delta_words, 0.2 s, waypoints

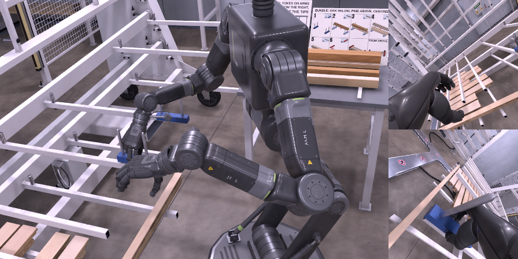R -324 969 1326, -19 98 7, -34 0 -94, 25, tips 15 26 124, 24 66 126, 6 66 126, -10 43 56, -22 42 51. L -221 727 864, -33 94 8, 90 34 -26, 60, tips 15 -9 124, 21 -84 125, 4 -84 125, -12 -85 122, -27 -87 109. Base. Camera 1076, -6 54 84, 99 10 0

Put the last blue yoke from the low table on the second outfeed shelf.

R right 1 down 11 cw 1 close 15t503531488i497482494m499484493r500500500l501499500 L right 0 tipaway 0 B500500500
